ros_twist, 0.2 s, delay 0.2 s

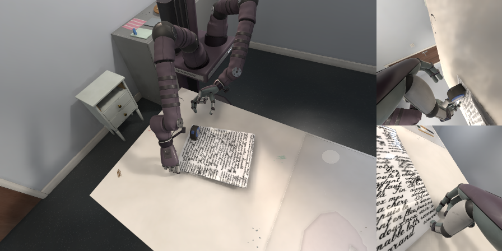R 332 -789 913, -1 0 -100, 69 -72 -1, 9, tips 16 26 140, 15 66 141, 6 35 80, -9 32 70, -22 32 62. L 303 -474 977, 25 -90 -35, 97 24 7, 72, tips 15 1 140, 24 -86 141, 6 -86 140, -9 -32 70, -22 -31 63. Camera 664 -994 1754, -40 42 -81, 83 54 -13

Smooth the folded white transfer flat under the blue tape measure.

right_twist: {linear: {x: 0.000, y: 0.000, z: 0.000}, angular: {x: 0.00, y: 0.00, z: 0.00}}
right_gripper: {position: 0.005}
right_thumb: {thumb_x: 0.000, thumb_y: 0.000, thumb_z: 0.000}
right_index: {index_x: 0.000, index_y: 0.000, index_z: 0.000}
right_middle: {middle_x: 0.000, middle_y: 0.000, middle_z: 0.000}
right_ring: {ring_x: 0.000, ring_y: 0.000, ring_z: 0.000}
right_little: {little_x: 0.000, little_y: 0.000, little_z: 0.000}
left_twist: {linear: {x: -0.011, y: -0.018, z: -0.006}, angular: {x: 0.01, y: 0.04, z: 0.03}}
left_gripper: {position: 0.072}
left_thumb: {thumb_x: 0.000, thumb_y: 0.000, thumb_z: 0.000}
left_index: {index_x: 0.000, index_y: 0.000, index_z: 0.000}
left_middle: {middle_x: 0.000, middle_y: 0.000, middle_z: 0.000}
left_ring: {ring_x: 0.000, ring_y: 0.000, ring_z: 0.000}
left_little: {little_x: 0.000, little_y: 0.000, little_z: 0.000}
